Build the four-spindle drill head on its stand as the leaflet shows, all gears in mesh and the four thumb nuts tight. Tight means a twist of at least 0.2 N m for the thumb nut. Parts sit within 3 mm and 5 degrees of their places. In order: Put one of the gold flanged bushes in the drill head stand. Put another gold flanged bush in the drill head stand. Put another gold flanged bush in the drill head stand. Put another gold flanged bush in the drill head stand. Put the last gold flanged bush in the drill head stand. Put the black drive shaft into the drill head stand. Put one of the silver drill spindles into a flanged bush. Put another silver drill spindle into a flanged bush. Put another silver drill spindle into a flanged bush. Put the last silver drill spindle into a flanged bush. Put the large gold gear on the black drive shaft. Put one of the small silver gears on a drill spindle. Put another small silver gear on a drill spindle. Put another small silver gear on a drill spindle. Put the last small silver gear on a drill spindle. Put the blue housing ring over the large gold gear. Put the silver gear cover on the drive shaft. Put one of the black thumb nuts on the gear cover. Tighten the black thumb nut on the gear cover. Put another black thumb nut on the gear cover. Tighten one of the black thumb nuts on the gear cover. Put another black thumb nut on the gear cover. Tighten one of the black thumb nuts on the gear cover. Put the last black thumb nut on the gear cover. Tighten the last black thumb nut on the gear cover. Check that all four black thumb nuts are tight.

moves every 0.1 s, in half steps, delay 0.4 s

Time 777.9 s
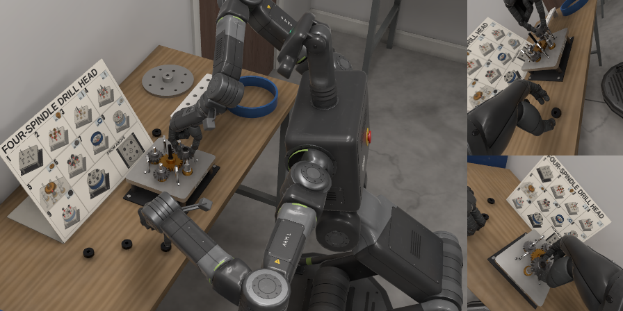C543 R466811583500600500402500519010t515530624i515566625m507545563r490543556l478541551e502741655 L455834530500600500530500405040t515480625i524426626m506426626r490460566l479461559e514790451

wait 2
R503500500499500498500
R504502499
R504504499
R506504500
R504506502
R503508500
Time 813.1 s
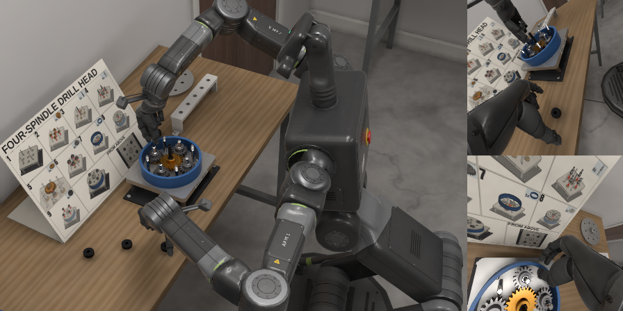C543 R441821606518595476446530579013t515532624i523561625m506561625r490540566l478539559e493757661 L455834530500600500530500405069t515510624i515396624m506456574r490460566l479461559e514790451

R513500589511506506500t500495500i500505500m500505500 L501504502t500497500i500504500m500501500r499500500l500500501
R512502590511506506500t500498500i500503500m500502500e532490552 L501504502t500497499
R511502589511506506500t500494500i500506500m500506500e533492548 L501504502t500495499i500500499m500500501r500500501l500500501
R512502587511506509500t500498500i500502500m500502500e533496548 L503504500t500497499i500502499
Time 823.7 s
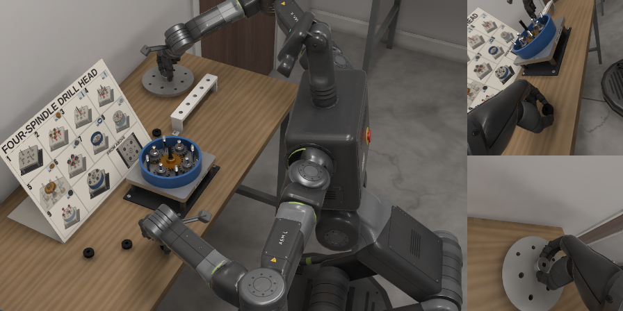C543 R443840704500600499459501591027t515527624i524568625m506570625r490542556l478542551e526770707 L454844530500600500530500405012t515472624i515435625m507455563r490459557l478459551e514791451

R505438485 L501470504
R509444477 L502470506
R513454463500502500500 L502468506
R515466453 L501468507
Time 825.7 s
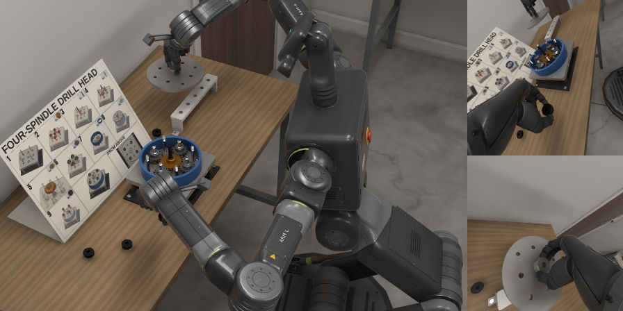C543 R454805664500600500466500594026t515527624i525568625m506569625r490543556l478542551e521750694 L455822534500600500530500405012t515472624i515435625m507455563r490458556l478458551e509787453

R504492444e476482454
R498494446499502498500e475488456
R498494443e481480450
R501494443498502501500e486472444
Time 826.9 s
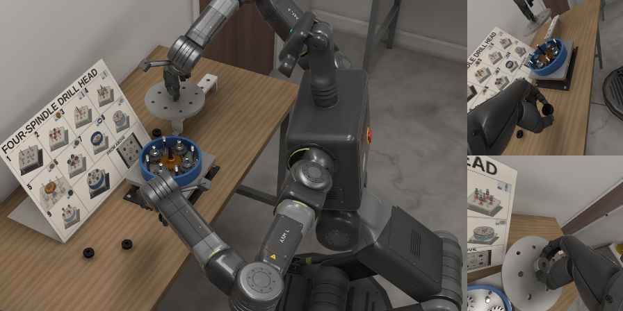C543 R456801627501600500470500595026t516527624i524568625m506569625r490543556l478542551e509736665 L455822534500600500530500405012t515472624i515435625m507455563r490458556l478458551e509787453

R501494443
R501492446500502500500e479514455
R501492446e473522457
R501494446e470530460
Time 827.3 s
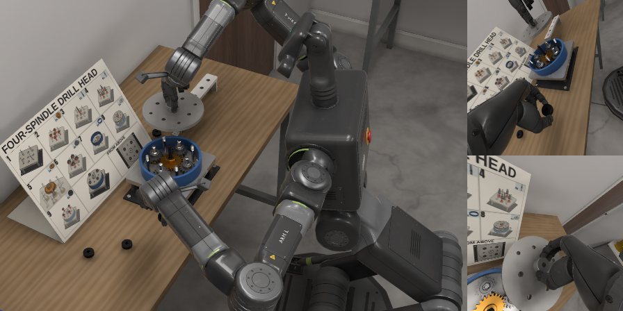C543 R456801615500600500471500596026t516527624i524568625m506569625r490543556l478542551e506736655 L455822534500600500530500405012t513472624i515435625m507455563r490457556l478458550e509787453

R500496445e471534457
R500498445498502501500e472536455
R501502452t503535485e475534458
R501506462
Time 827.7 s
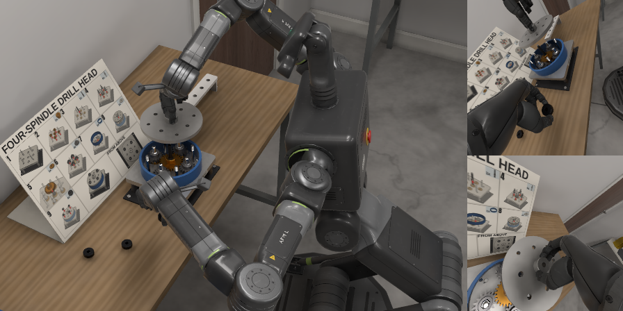C543 R455800603500600500472500596026t516527624i524568625m506569625r490543556l478542551e501739646 L455822534500600500530500405012t514472624i515435625m507455563r490457556l478458550e509787453

R503510479
R503510495
R501506502
hold
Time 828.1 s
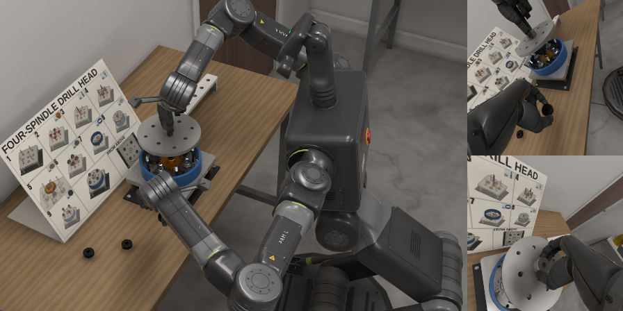C543 R454801591500600500473500596026t516527624i524568625m506569625r490543556l478542551e496746638 L455822534500600500530500405012t514472624i515435625m507455563r490457556l478458550e509787453

Lt503491498
hold
hold
hold
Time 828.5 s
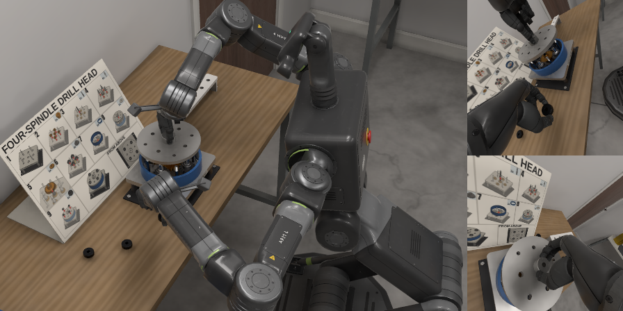C543 R454804588500600500473500596026t516527624i524568625m506569625r490543556l478542551e494748635 L455822534500600500530500405012t514472624i515435625m507455563r490457556l478458550e509787453

R505494503
hold
hold
hold
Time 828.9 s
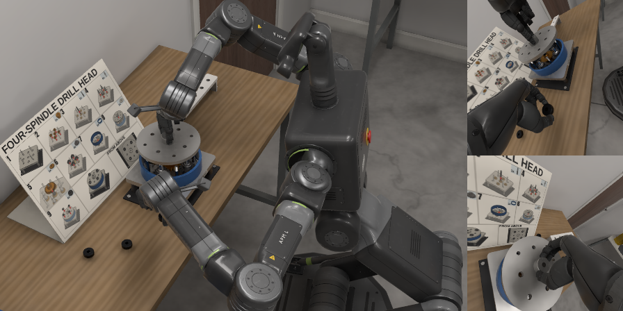C543 R454804588500600499473500596026t516527624i524568625m506569625r490543556l478542551e494748635 L455822534500600500530500405012t516472624i515435625m507455563r490457556l478458550e509787453

Lt500490497
hold
hold
hold
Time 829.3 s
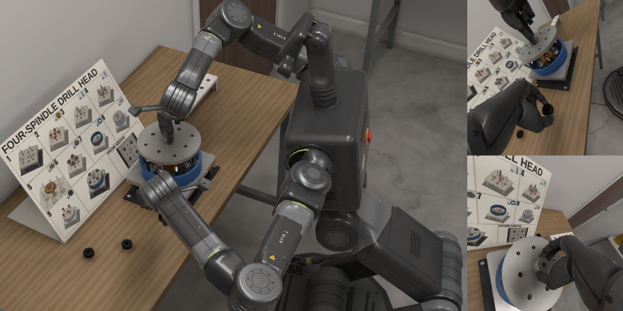C543 R455804588500600499473501596026t516527624i524568625m506569625r490543556l478542551e494748635 L455822534500600500530500405012t516472624i515435625m507455563r490457556l478458550e509787453

hold
R504494502502498499500
R503494500502496499500
R501496502500496497500
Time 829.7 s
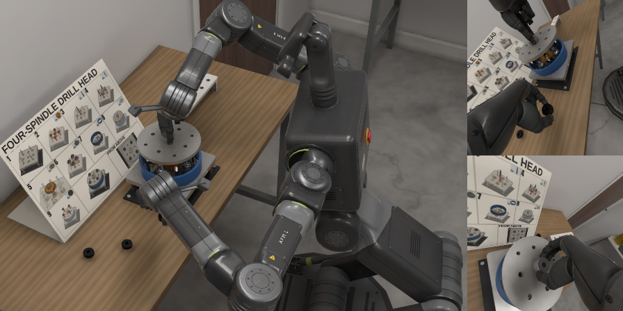C543 R454804588500600499473501596026t516527624i524568625m506569625r490543556l478542551e494748635 L455822534500600500530500405012t515471624i515435625m507455563r490457556l478458550e509787453

R501496502499496498500
R503496500
R503496500500498500500
R503498500
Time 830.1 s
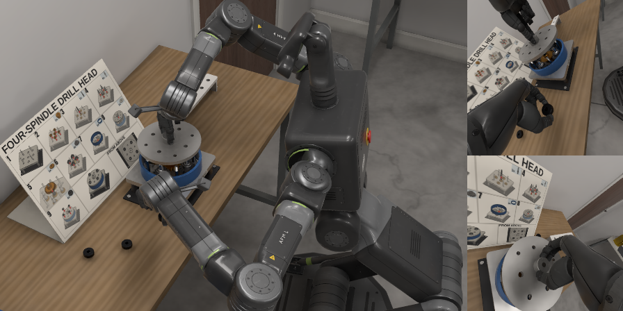C543 R455804588501600500472500596026t516527624i524568625m506569625r490543556l478542551e494748635 L455822534500600500530500405012t515471624i515435625m507455563r490457556l478458550e509787453

R503502500
R503504500
R503504503
R503502503
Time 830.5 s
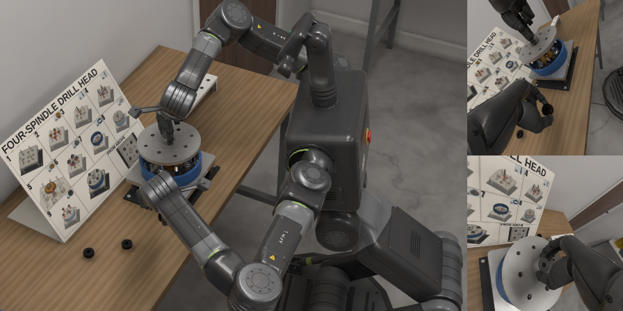C543 R454805588502600500470501595026t516527624i524568625m506569625r490543556l478542551e494748635 L455822534500600500530500405012t515471624i515435625m507455563r490457556l478458550e509787453

R503502503t502535485
R504502502
R504502502
R503502500
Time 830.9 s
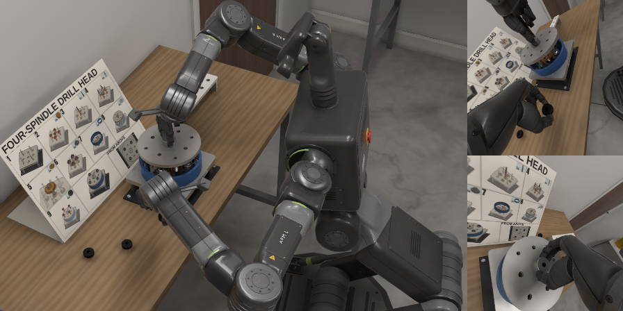C543 R454806588502600500470501595026t515527624i524568625m506569625r490543556l478542551e494749635 L455822534500600500530500405012t515471624i515435625m507455563r490457556l478458550e509787453

R501502502
R501502502
hold
hold
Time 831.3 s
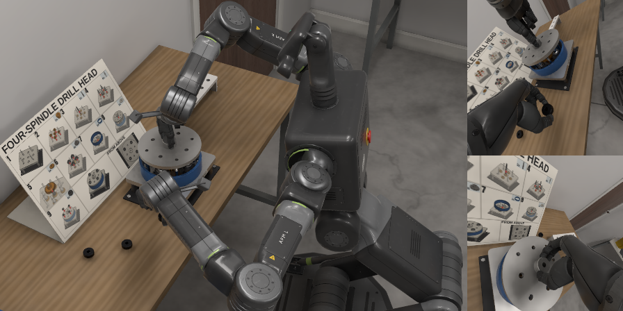C543 R454808588502600500470501595026t514527624i524568625m506569625r490543556l478542551e493750636 L455822534500600500530500405012t515471624i515435625m507455563r490457556l478458550e509787453

hold
hold
hold
hold
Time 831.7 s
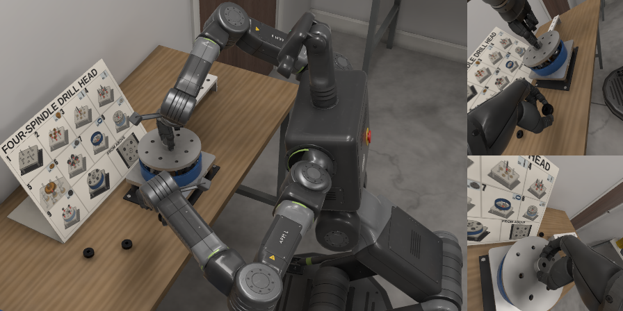C543 R454810588502600500470501595026t514527624i524568625m506569625r490543556l478542551e493751635 L455822534500600500530500405012t515471624i515435625m507455563r490457556l478458550e509787453

Rt505535485
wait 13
R504496502500502500500
R504496502500504500500
hold
R501496502501502502500
hold
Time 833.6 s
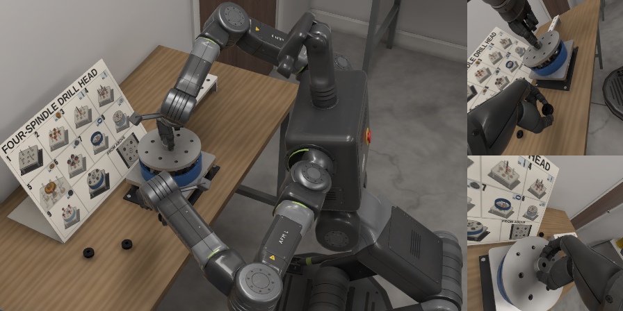C543 R454810588502600500470501595026t514527624i524568625m506569625r490543556l478542551e493751635 L455822534500600500530500405012t515471624i515435625m507455563r490457556l478458550e509787453

R504498502
R504500502
R504500502
R503500503
